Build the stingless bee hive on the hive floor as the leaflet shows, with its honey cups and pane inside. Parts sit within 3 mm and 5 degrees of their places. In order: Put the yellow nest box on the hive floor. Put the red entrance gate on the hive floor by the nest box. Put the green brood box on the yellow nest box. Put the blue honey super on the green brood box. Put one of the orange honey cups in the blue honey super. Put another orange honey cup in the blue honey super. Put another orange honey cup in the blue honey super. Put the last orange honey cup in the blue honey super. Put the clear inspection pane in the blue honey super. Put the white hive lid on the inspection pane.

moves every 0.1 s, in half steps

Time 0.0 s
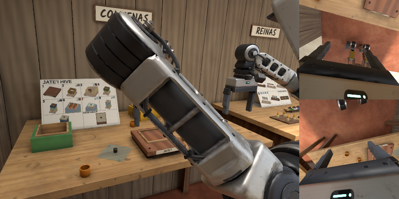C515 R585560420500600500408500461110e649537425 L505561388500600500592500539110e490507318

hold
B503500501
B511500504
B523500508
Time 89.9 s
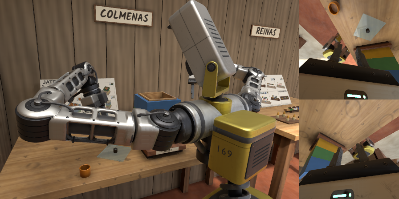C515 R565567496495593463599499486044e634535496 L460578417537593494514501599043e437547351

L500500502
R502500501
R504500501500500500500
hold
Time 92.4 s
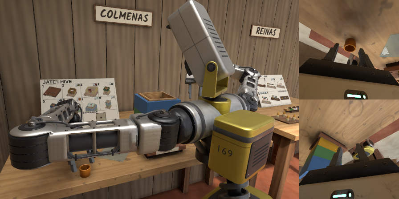C515 R563567496496593463599499487044e632536498 L444611399529593477561501580062e439557341

L502522501
hold
hold
L500500500
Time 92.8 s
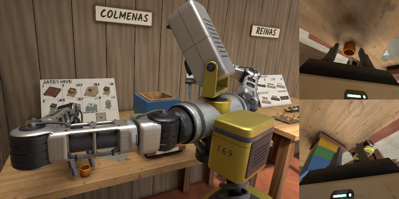C515 R563567496496593463599499487044e632536498 L444614399530593477560500580062e439558341

L500500500500500500460
L500500500500500500460
L500500500500500500460
L500500500500500500490
L500500500500500500490
L500500500500500500490
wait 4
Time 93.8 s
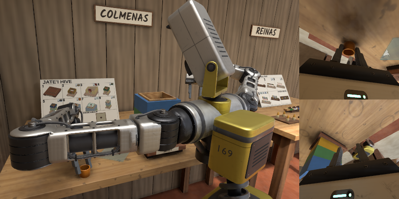C515 R563567496496593463599499487044e632536498 L444614399530593477560500580036e439558341

L500484500
L500464502
L506440507500496500500
L516426517500490500500e498478511
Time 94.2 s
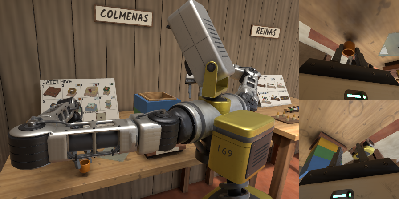C515 R563567496496593463599499487044e632536498 L445607400530593478559500581036e439556341

L538422536500478500500
L558424554500466498500
L568422560500460498500
L570418559500460498500
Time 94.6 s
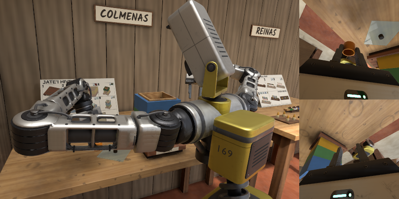C515 R563567496496593463599499487044e632536498 L455590410534593485540500592036e437551347

L569416564500458500500
L566416570502458500500e496452552
L564416577501458498500
L564416579501458498500
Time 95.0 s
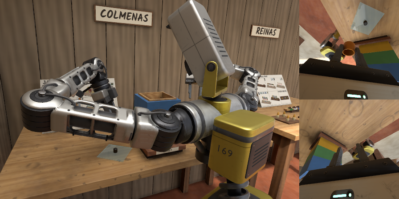C515 R563567496496593463599499487044e632535498 L470572425537593496511500599036e436541359

L568416576500458500500
L568414570500458500500
L566414568502458500500e526436557
L564416569502458500500e536430555
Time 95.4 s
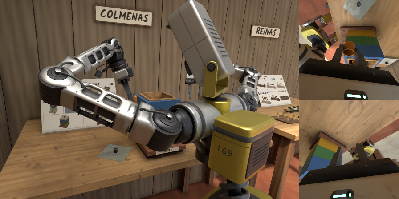C515 R563567496496593463599499487044e632536498 L484553440536593507480500598036e440529374

L564416571500458500500e545430559
L565414575500458500500e554430561
L566416577502458500500e562432561
L563422575502460500500e569436557
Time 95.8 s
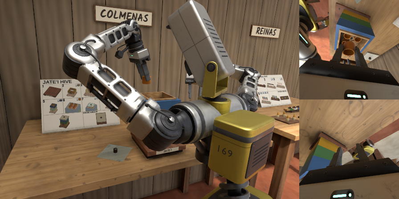C515 R563567496496593463599499487044e632535498 L498535456532593518451500587036e452513387

L562428571502460500500
L561438566502458500500
L550474554502456500500
L536518539502456500500
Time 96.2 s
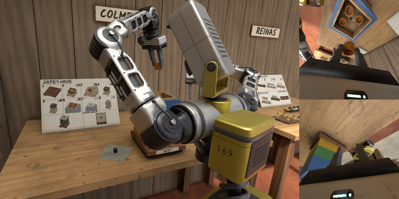C515 R563567496496593463599499487044e632535498 L511523470525593527426500568036e467503397

L517564521500456500500
L504592509500460500500e489500482
L497594503500468500500
L494580499500476500500
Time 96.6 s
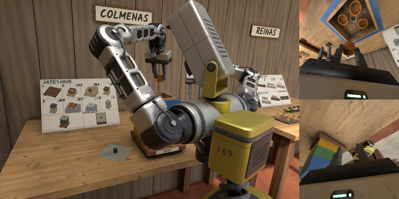C515 R563567496496593463599499487044e632536498 L513540473516593534410499543036e467502395

L496562501500486500500
L500542500500494500500
L500522500
hold
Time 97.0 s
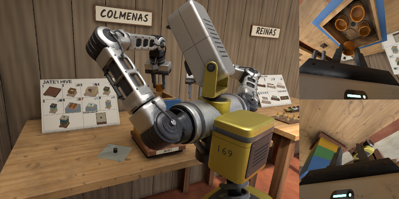C515 R563567496496593463599499487044e632536498 L513550473513593535407499537036e465504395

hold
hold
L500516498
L499532496502500500500
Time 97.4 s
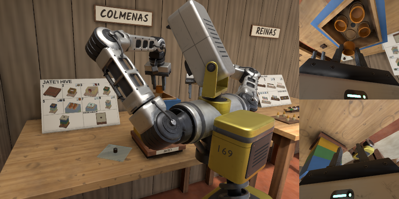C515 R563567496496593463599499487044e632536498 L513552473513593535407499537036e465504395

L498546499
L499550502
L501548504e498506507
L502540501
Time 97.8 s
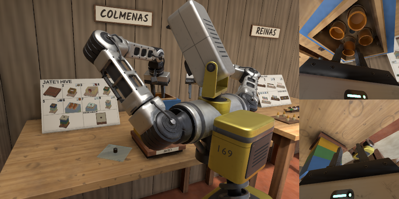C515 R563567496496593463599499487044e632536498 L513562474514593535407499537036e463506396

L502528500
L502520500
L500516500
L500512502
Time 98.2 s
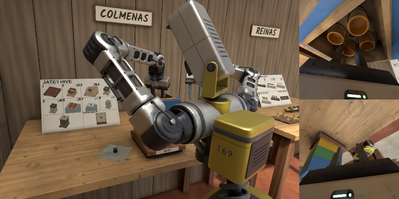C515 R563567496496593463599499487044e632536498 L513566474514592536407499537036e463507397

L500508500
hold
hold
L500502498498500500514
L500502498498500500507
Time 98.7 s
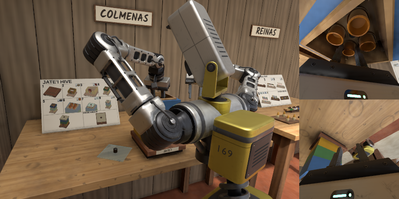C515 R563567496496593463599499487044e632536498 L513567474514592536407499537036e462507397

hold
hold
hold
hold
L500480498
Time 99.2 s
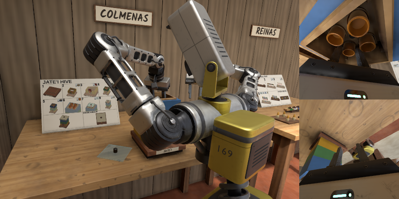C515 R563567496496593463599499487044e632536498 L513567473513593535407499537043e462507397

L499458494
L495438489
L487432480
L463446468496498501500
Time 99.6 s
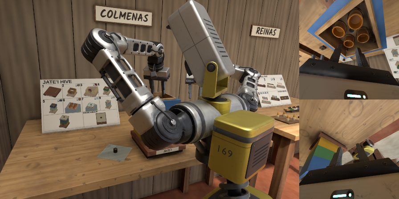C515 R563567496496593463599499487044e632536498 L511554470513593535407499537043e462505393

L438466455492498502500e475502448
L415478444490496502500e464510437
L402484435489496505504e461518431
L399488432489496505500e463524433
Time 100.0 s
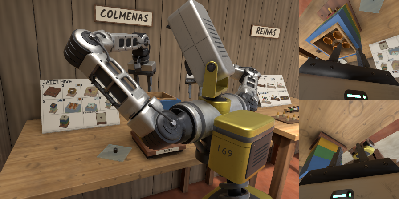C515 R563567496496593463599499487044e632536498 L492549458510595529406500535047e455507380

L401490431487496505500e468526434
L403494431487496505497e473526441
L406504436486494503500e477528446
L422534451484494504500
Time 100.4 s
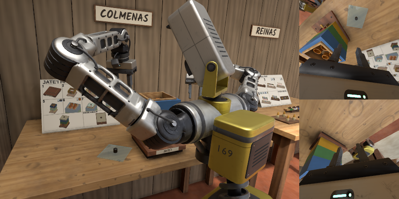C515 R563567496496593463599499487044e632536498 L472549444507598521405501531044e449513367

L444568466485494506500
L471596480485496506500
L490610492487496505500
L500618498488496503500e486522518
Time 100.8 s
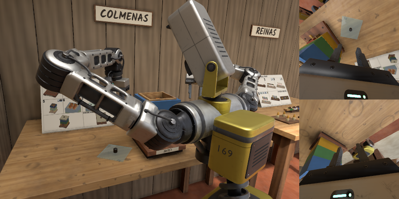C515 R563567496496593463599499487044e632536498 L466570440503599510404500528044e444520365

L500620500488496503500e487520524
L498620499488496503500e487524530
L497616495490496502500
L499596494493496504500
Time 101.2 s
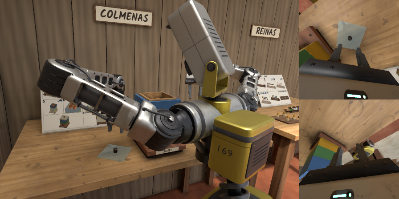C515 R563567496496593463599499487044e632535498 L466596439501600502403501525044e441526371

L501574496495496503500
L500554498496498501500
L498538499
L498518500
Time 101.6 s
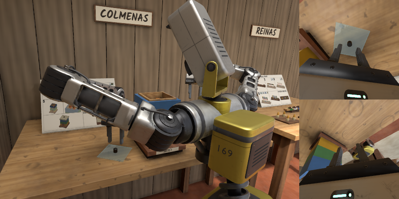C515 R563567496496593463599499487044e632535498 L466606439501600500403501524044e440530375

hold
L500500500
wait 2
L498516500
L499532502
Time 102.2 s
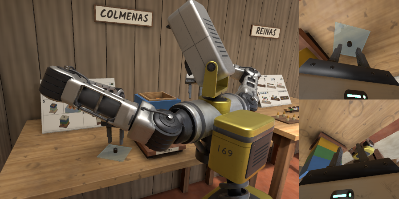C515 R563567496496593463599499487044e632535498 L466608439500600500403501524044e440531375

L499540502
L499540502
L500532502e494520508
L500522500e495520505
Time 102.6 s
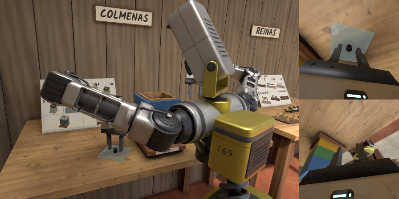C515 R563567496496593463599499487044e632535498 L465616440500600500403501524044e438535378

L500510500e496514499
hold
hold
L500500498500500500460
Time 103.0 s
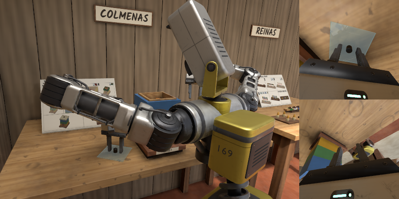C515 R563567496496593463599499487044e632536498 L465617440500600500403500524044e438536378

L500500498500500500460
L500500500500500500471
hold
hold
hold
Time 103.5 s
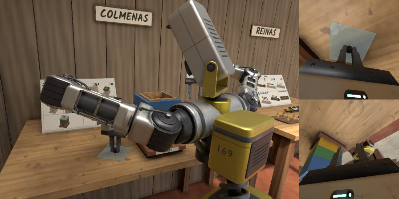C515 R563567496496593463599499487044e632536498 L465617439500600500403500524017e438537378

L498482500
L498462500500498500500
L500438502500492500500
L502416500500488500500
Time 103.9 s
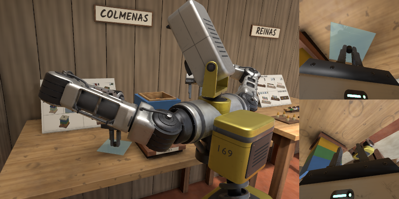C515 R563567496496593463599499487044e632536498 L465607440500600500402500520017e438534376

L500394500500484500500
L500382498500482500500e520452479
L502378500498480500500e523448484
L502378501498480500500e522452490
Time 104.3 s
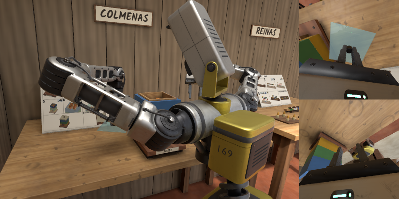C515 R563567496496593463599499487044e632536498 L465582439500600500400500506017e442524371

L500378502500480500500e523456494
L500378500500480500500e526456496
L512386505500480500500e531454509
L529400518500478500500e536454522
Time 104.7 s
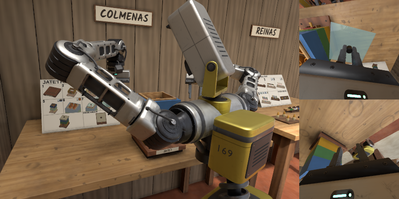C515 R563567496496593463599499487044e632535498 L467557440501600500400501491017e448515371

L558430535500478500500e541454544
L582460550500478500500e548456561
L599482560500478500500e552460572
L604494563500480500500e557466575
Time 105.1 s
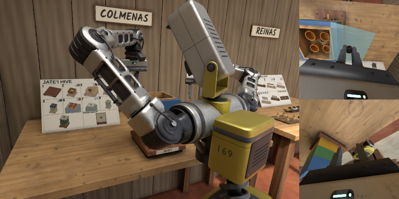C515 R563567496496593463599499487044e632536498 L485548451500600500403500475017e458505383

L606500563500480500500e563472575
L601502562502482500500e566478570
L589506555502484500500
L570510543501488498500
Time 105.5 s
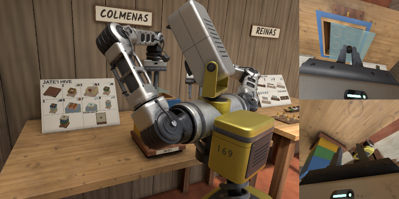C515 R563567496496593463599499487044e632536498 L506549464500600500407500462017e472500398

L543518525501492498500
L519524510
L504516501
L500506500500500500500
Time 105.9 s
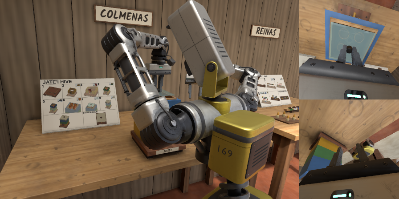C515 R563567496496593463599499487044e632536498 L510553466501600501408501460017e475501402

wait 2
L498502499
L496504499
L496508501
L498508500
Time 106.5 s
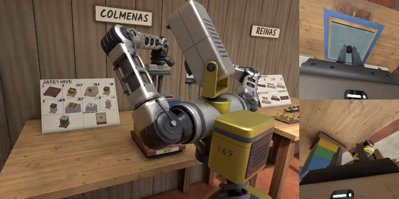C515 R563567496496593463599499487044e632536498 L509554466501600501408501460017e474501402

L498510499
L498510500
L498510500
L500500500
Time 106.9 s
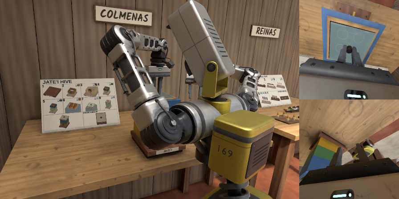C515 R563567496496593463599499487044e632536498 L509556466500600500408500460017e474501402

hold
hold
hold
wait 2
L500490502
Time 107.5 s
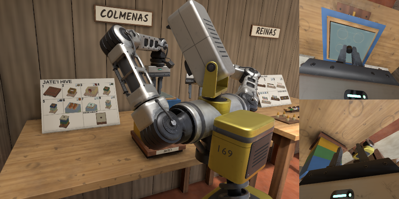C515 R563567496496593463599499487044e632536498 L509555466501600501408501460017e474502402

L499482502500500498500
hold
L500496500
hold
hold
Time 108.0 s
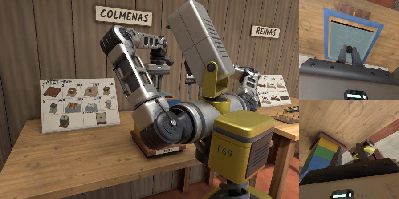C515 R563567496496593463599499487044e632536498 L509553466501600500408501460017e474501402

hold
L502504500500500502500
L503508497
L503512497
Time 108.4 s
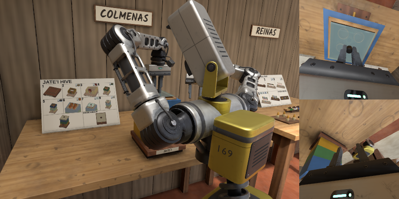C515 R563567496496593463599499487044e632536498 L510554466500600501408501460017e474501402

L500512500
L500512500
L500510500
L500510500
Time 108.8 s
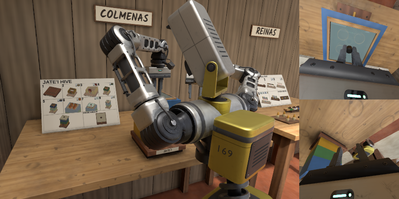C515 R563567496496593463599499487044e632536498 L510557466501600500408501460017e474502402

L500510500
L500510500
L500510500
L500512500
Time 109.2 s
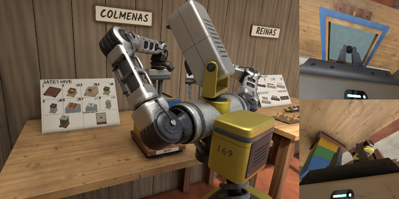C515 R563567496496593463599499487044e632536498 L510559466501600500408501460017e473502403

L500512500
L502510500
L502510500
L500512500
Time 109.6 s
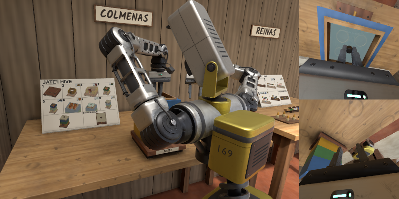C515 R563567496496593463599499487044e632536498 L510562466501600501408501460017e473503403

L500510500
L500500500
hold
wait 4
L500500500500500500517
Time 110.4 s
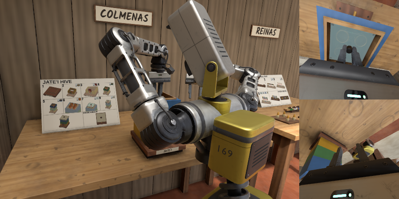C515 R563567496496593463599499487044e632536498 L510562466501600501408501460018e473503403

hold
hold
hold
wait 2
R499506515504500499500 L500484500
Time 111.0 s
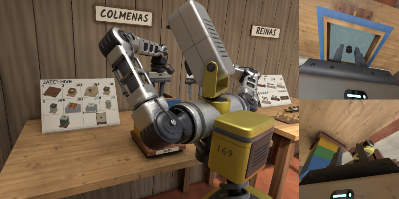C515 R563567496496593463599499487044e632536498 L510562466500600500408501460034e473503403

R498512533510500500500 L500464500
R495522563516500498500 L502442500
R490528587522500497523 L500434498
R486534604528500495500 L485448496
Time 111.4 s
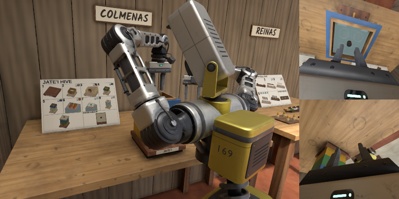C515 R561572511498597475599499487066e629535500 L509549465500600501408501460034e475501402

R486534614532500496500 L469470489
R487536618532498496500e470494511 L444496483
R490536620532498496500e468494512 L423516479
R488534620534500496500e466498512 L403528474
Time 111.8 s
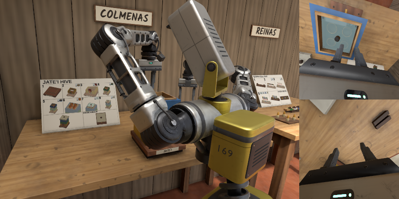C515 R559580537501600498599499488067e622535502 L496549462501600501408501460034e468502397

R488532622534500498500e462502513 L392530470
R490532622534500498500 L389530467
R492532621534500496500 L389528465e450528448
R490534622532498496500 L391526465e457526449
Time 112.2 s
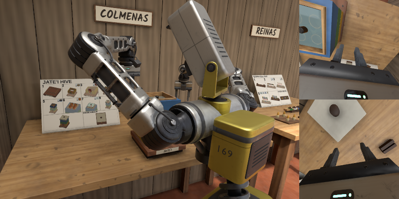C515 R557587562503598521599499488067e613536506 L472556454501600501408501460034e456508386

R490532622532498496500 L393524464
R492530619534500498500 L408528469
R490526611533500498500 L429530478
R491524593526500498500 L458534488
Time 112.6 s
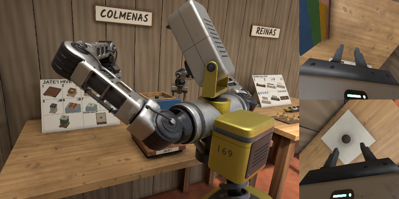C515 R555593586506591542599500488067e601540509 L454562449501600501408501460034e448515377

R492522570522498499500 L483534496
R496524542 L498522499
R498526519506500501500 L500508500
R498518507
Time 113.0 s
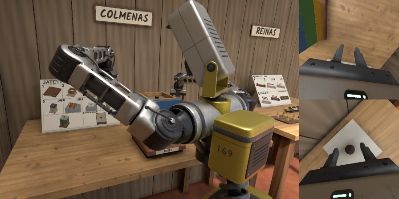C515 R555598594506587549599500488067e595545510 L453566448501600500408501460034e447517376

hold
hold
hold
R500516498
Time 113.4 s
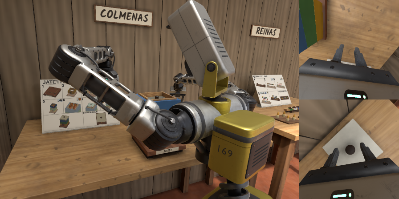C515 R554599594506587549599500488067e595545510 L453566448501600500408501460034e447517376

R499532496
R499544496
R499544496502500500500
R500536498
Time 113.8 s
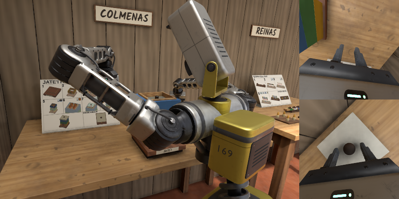C515 R554608593506586550599500489067e596548510 L453566448501600501408501460034e447517376

R500524502
R500512502
R500504500
hold
